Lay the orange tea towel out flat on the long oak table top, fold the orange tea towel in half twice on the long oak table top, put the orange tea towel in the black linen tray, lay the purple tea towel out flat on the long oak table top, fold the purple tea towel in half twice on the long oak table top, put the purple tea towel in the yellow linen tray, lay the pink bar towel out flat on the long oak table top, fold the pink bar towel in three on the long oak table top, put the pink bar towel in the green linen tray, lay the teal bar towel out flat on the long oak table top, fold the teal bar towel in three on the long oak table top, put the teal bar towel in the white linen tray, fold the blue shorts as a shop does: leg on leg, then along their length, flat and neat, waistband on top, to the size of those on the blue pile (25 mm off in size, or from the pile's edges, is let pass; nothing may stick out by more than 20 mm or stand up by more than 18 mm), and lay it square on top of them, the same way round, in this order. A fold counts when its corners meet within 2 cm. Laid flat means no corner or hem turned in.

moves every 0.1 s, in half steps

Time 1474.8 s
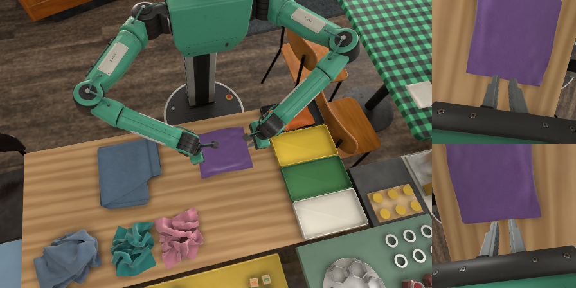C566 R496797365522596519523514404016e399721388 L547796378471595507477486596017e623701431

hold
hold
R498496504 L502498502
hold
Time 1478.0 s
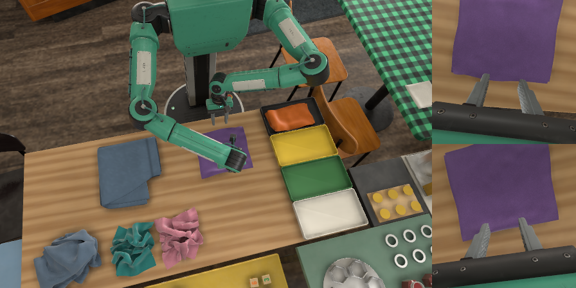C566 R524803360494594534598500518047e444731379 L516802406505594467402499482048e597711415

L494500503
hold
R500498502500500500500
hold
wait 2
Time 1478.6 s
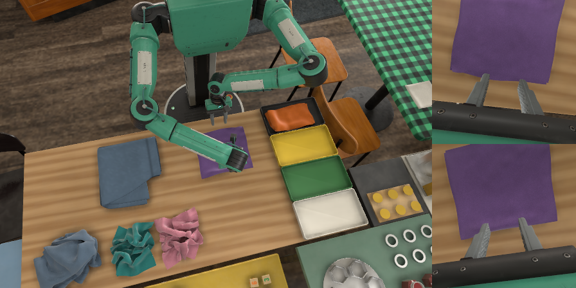C566 R525803360493594533598500519047e445731379 L516802406506594467402499481048e596712414

R500500502 L500500502
R500500500
hold
hold
hold
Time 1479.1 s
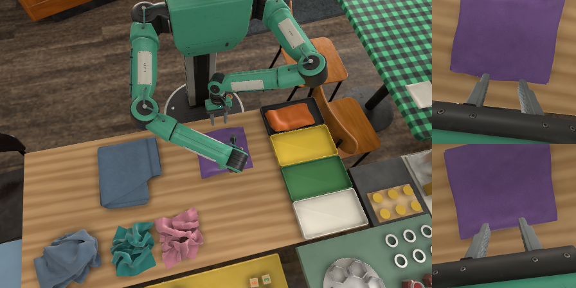C566 R525803359494594534598500519047e445732379 L516802406506594467402499481048e596712414

R500516502 L500518502
R500534502 L500536502
R500542500 L500544502e492528495
R500540500 L500540500e492524497
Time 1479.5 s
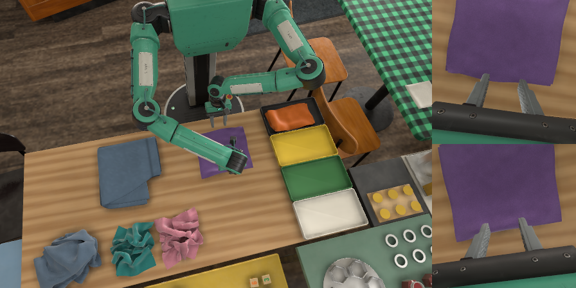C566 R525809359493594534598500519047e447735380 L516809406506594467402499481048e595716414

R502540502e518520504 L500540504e494528497
R502538502 L500536504e496528498
R502518500 L502520502
hold
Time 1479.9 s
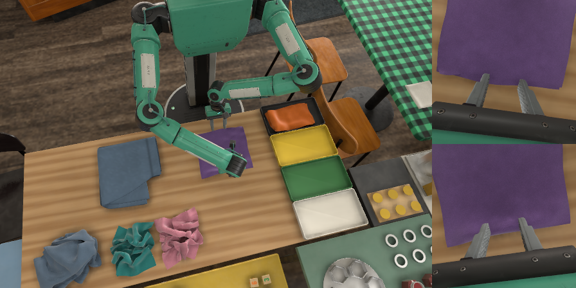C566 R525817359493594534598500519047e449738381 L516816406506594467402499481048e593721413

L500498502
R500498502
hold
hold
R498508502 L502508498
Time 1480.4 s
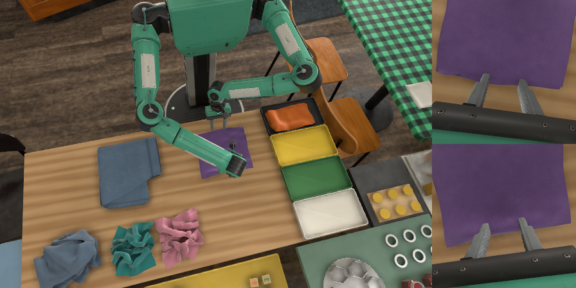C566 R525817359494594533598500519047e448738381 L516816406506594467402499481048e593721413

R496518500500502500500 L502518496500502500500
R496524500 L502522496
R496522500500502500500 L500522498500502500500
R496524500 L500524500
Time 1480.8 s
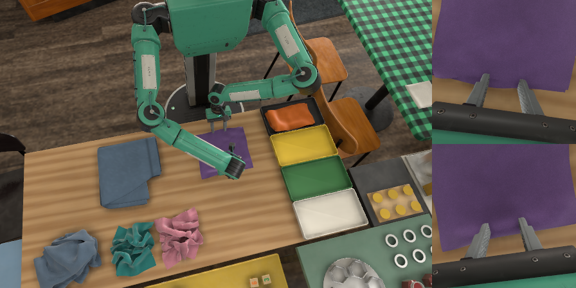C566 R524822359494594534598500518047e449741381 L516821405505594467402499482048e593725413

R498524500 L500524502
R500514502
L502504502
hold
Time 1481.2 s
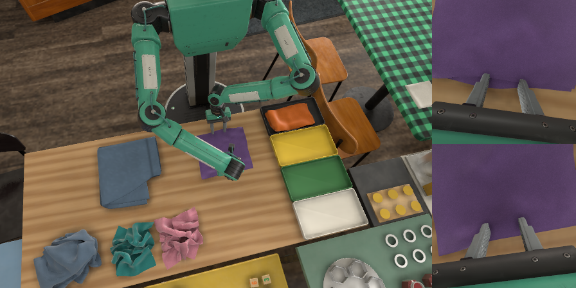C566 R524824358494594534598500518047e450742382 L516824405505594466402500483047e593727413

L502504500500500500500
R500512502500500500497 L500504500500500500497
R500512502500500500508
R500512504500500500508
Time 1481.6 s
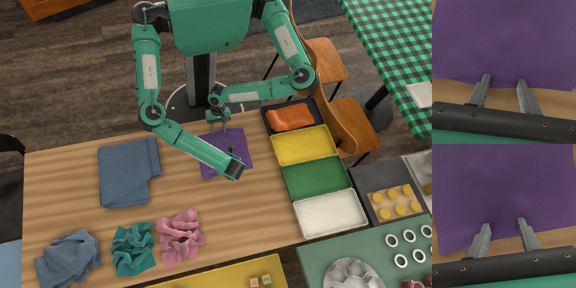C566 R524824358494594534598500518045e450742382 L516824405506594466401500483045e593727413

R500512504498500500508 L502504500500500502497
hold
R498512504500500500508 L500504500500500500497
hold
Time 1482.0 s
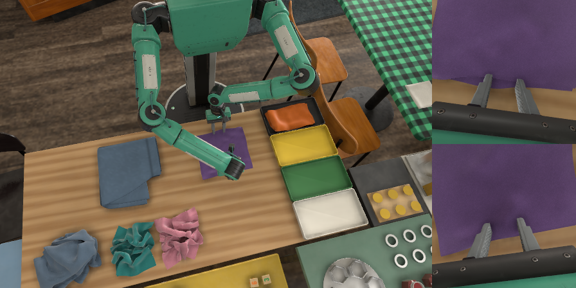C566 R524824358494594533598500518042e450742381 L516824405506594466401500483039e593727413

R498512504500500500508 L500504500500500502497
hold
R500512504500500500508 L500504500500500502497
hold
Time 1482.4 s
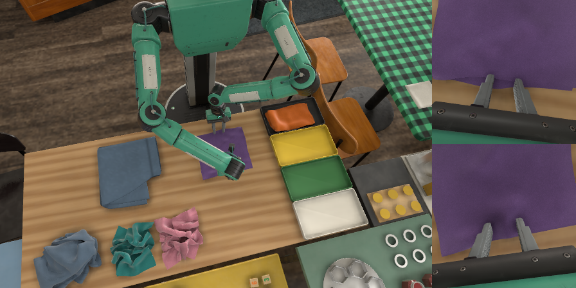C566 R524824358494594533598500518040e450742381 L516824405506594466401500483033e593727413

R498512504500500500508 L500504500500500500497
hold
R498512504500500500508 L498504500500500502497
hold
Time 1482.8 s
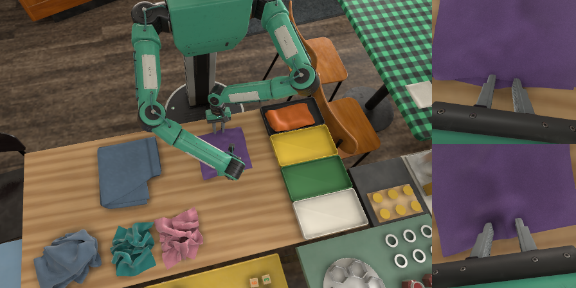C566 R524824358494594533598500518037e450742381 L516824405506594466401500483028e593727413

R498512504500500500508 L500504500502500502497
hold
R498512504502500500508 L500504500500500500497
hold
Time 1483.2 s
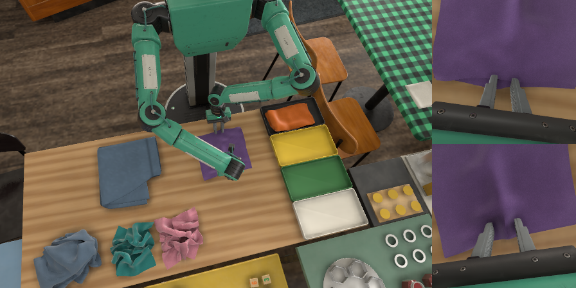C566 R524824358494594534598500518034e450742381 L516824405506594466401500483022e593727413

R500512504500500500508 L498504500500500500497
hold
R500512504500500500508 L500504500500500502497
Le500496500
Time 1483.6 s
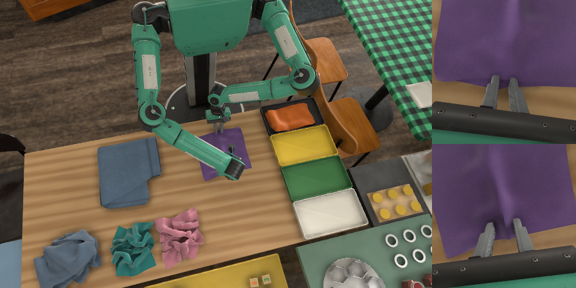C566 R524824358494594534598500518031e450742382 L516824405506594466401500483017e593727413

R498512504500500500508 L500504502500500502497
hold
R498512504500500500508 L500504500500500500497
hold
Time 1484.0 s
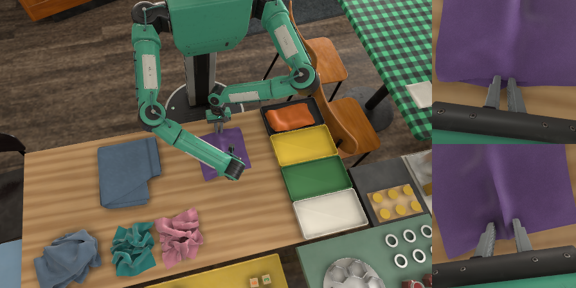C566 R524824358494594533598500518029e450742382 L516824405506594466401500483012e593726413

R498512504500500500508 L500504500500500500497
hold
R500512504500500500508 L500504500502500500497
hold
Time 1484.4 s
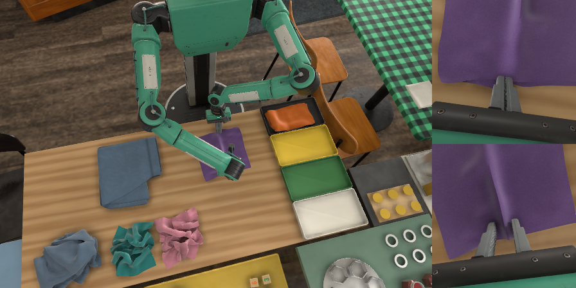C566 R524824358494594533598500518026e450742382 L516824405506594466401500483001e592726413

R500512504500500500508 L500504502500500502497
hold
R498512504500502500508
hold
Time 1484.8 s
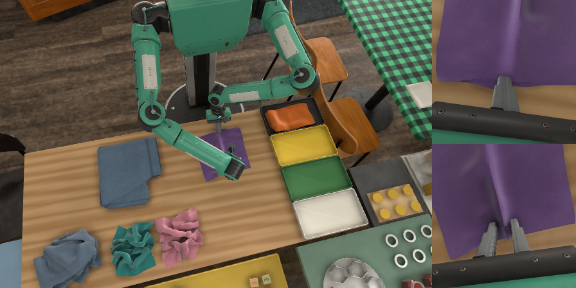C566 R524824358494594533599500517023e450742382 L516824405505594466401499484000e593726413

R498512504500500500508
hold
R500512504500500500508
L500504500
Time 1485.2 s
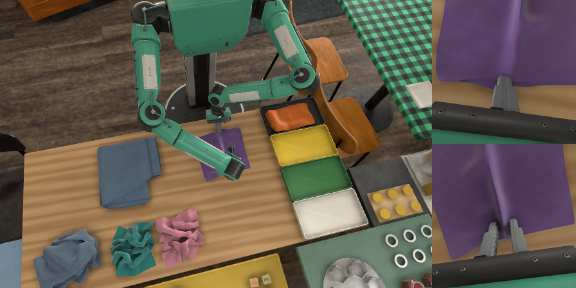C566 R524824358494594533598500517020e450742381 L516824405505594466401499484000e593726413

R500512504500500500508
hold
R500512504500500500508
hold
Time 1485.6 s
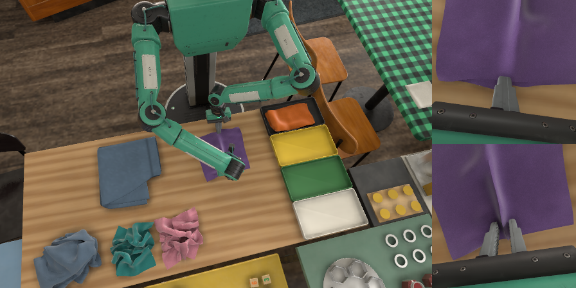C566 R524824358494594533598500517017e450742382 L516824405505594466401499483000e593726413

R500512504500500500508
hold
R498512504500500500508
hold
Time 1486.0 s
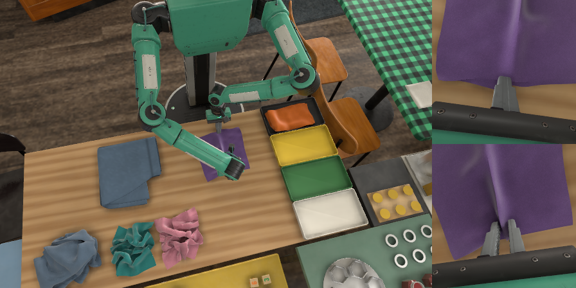C566 R524824358494594533598500517014e450742382 L516824405505594466401499483000e593726413

R500512504500500500508
hold
R500512504500500500508
hold
R498512504500500500508
hold
R498512504500500500508
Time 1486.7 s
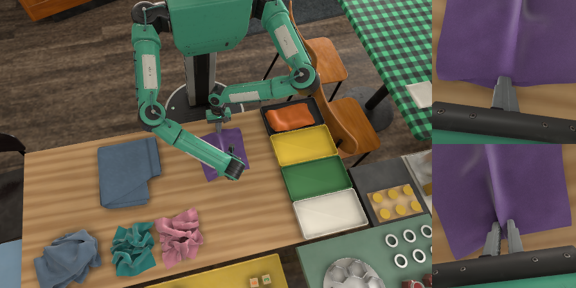C566 R524824358494594533598500517011e450742382 L516824405505594466401499483000e593726413

hold
R500512504500500500504
hold
R498512504500500500504
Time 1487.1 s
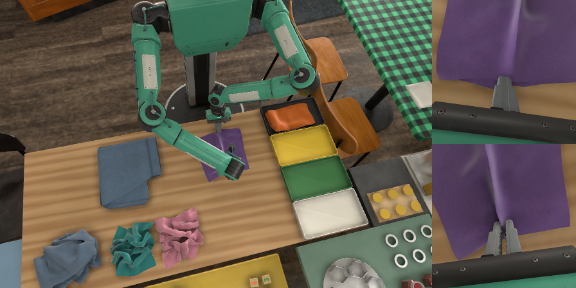C566 R524824358494594533598500517005e450742382 L516824405505594466401499483000e593726413

hold
R498512504502500500504
hold
hold
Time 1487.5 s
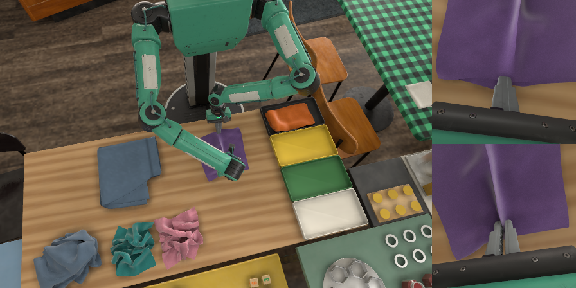C566 R524824358494594534598500517005e450742382 L516824405505594466401499483000e593726413

L500490502
L500478502
L500482502
hold
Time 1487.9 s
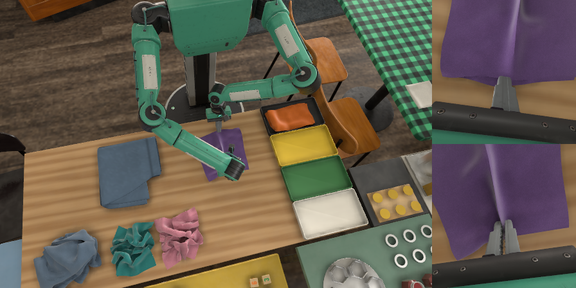C566 R524824358494594534598500517005e450742382 L516821406505594466401499483000e594725413

L500498500
hold
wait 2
L500490502500500500540
L500482502500500500540
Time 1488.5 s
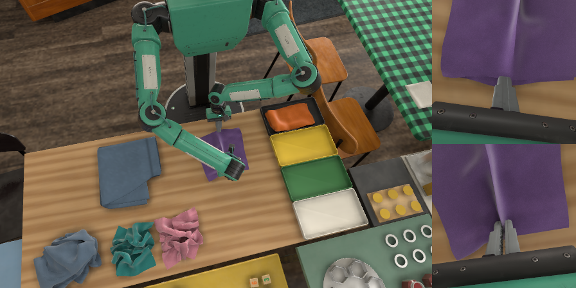C566 R524824358494594534598500517005e450742382 L516820406505594466401499483001e594724413

L500478500500500500540
L500480500500500500527
L500488502
hold
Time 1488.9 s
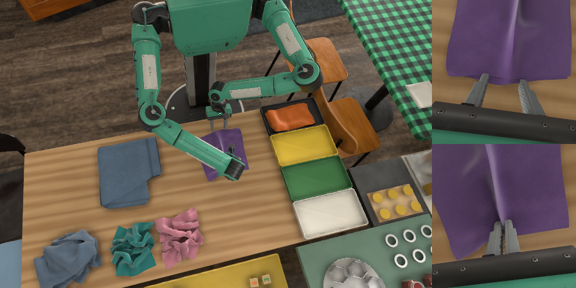C566 R524824358494594534598500517005e450742382 L516816406505594466401499483050e594722413

L500498500
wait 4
L498500500
hold
hold
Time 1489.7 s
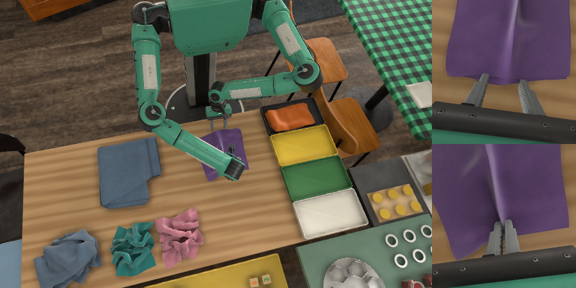C566 R524824358494594534598500517005e450742382 L516816405505594466401499483050e594722413

hold
L496502496500488500500
L493506491500478500500e480510494
L491506491500474500500
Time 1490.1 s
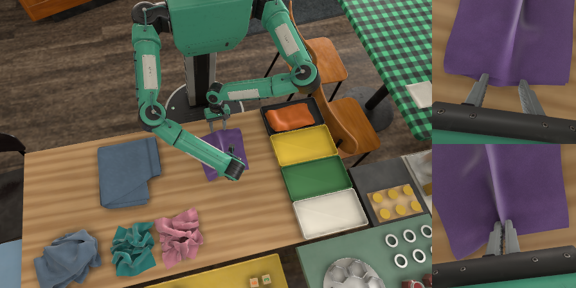C566 R524824358494594534598500517005e450742382 L515817404509594467404499473050e592723413

L491506491500474500500
L491506491500474500500
L491504493500476500500
L494502495500486500500
